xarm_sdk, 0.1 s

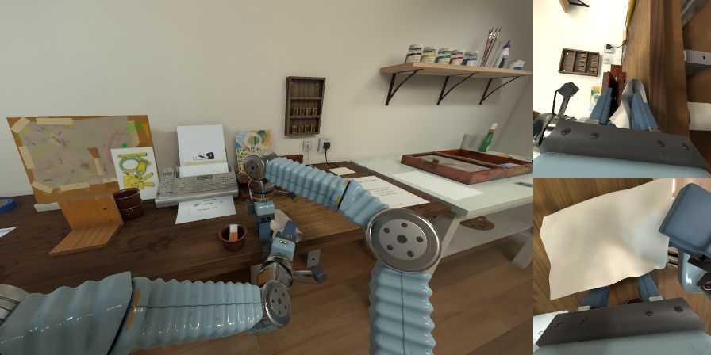R 491 -142 13, 1 0 -100, -100 3 -1, 46. L 432 -211 44, 81 -58 -6, -1 9 -100, 37. Camera 61 -27 389, 88 -26 -40, -29 -96 0
right.set_servo_cartesian([491.2, -142.3, 13.3, -179.6, -0.1, -91.5])
right.set_gripper_position(415)
left.set_servo_cartesian([432.0, -210.8, 43.5, -93.3, 3.9, -125.8])
left.set_gripper_position(332)

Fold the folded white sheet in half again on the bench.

right.set_servo_cartesian([491.2, -142.3, 12.8, -179.6, -0.2, -91.5])
left.set_servo_cartesian([433.6, -210.6, 42.9, -93.2, 4.0, -125.8])
